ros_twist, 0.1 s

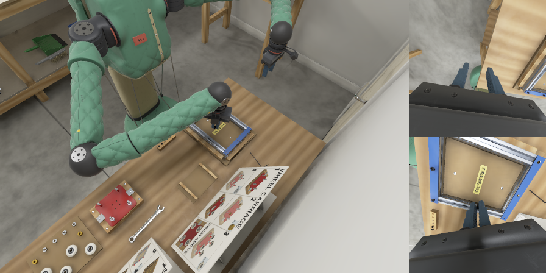R 694 -106 110, -1 0 -100, 87 49 -1, 7. L 692 272 152, -1 0 -100, -1 -100 0, 40. Base. Camera 1018 -549 974, -32 37 -87, 74 67 2

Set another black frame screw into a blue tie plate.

right_twist: {linear: {x: 0.150, y: 0.175, z: -0.024}, angular: {x: 0.00, y: 0.00, z: 0.00}}
right_gripper: {position: 0.000}
left_twist: {linear: {x: 0.000, y: 0.000, z: 0.000}, angular: {x: 0.00, y: 0.00, z: 0.00}}
left_gripper: {position: 0.040}
cmd_vel: {linear: {x: 0.000, y: 0.000}, angular: {z: 0.00}}
